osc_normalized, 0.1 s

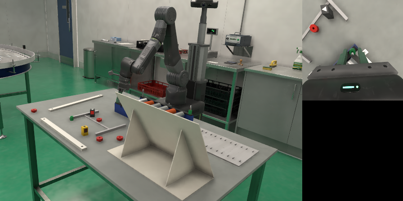R 499 -95 82, 19 -17 -97, -65 -76 0, 33. Base. Camera 1420 1066 569, -69 -66 -31, -71 71 6

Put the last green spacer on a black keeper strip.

[0.002, -0.005, 0.085, 0.000, 0.000, 0.000, 0.41, 0.000, 0.000, 0.000]
